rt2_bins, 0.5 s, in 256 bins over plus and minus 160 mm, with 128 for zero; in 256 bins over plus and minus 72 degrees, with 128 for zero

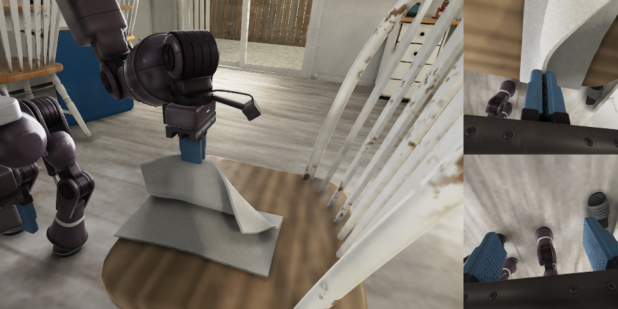R 546 -220 533, 0 0 -100, 0 -100 0, 94. L 712 44 583, 0 2 -100, 7 -100 -2, 3. Camera 932 -378 836, -29 83 -47, 94 35 5

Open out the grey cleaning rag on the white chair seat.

0 128 128 128 128 128 128 0 123 204 132 117 127 128 255
